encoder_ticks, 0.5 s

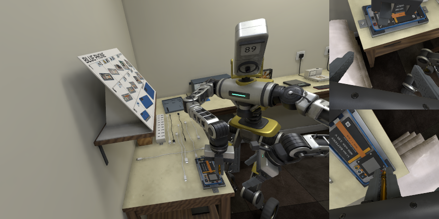R joints 90 -12 -88 55 -92 91 -147, 470 117 61, 1 0 -100, -55 83 0, 9. L joints 45 71 -44 120 96 -64 -27, 410 206 68, 24 -56 -79, -92 -39 0, 110. Torso joints 330. Base. Camera 899 425 612, -51 -75 -41, -77 62 -17
3071,1910,1043,2673,1006,3083,379,9,2557,2861,1543,3412,3140,1318,1736,110,330,0,0,2048

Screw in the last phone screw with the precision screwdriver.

3072,1908,1042,2666,1011,3085,198,0,2557,2861,1543,3412,3140,1318,1736,110,330,0,0,2048
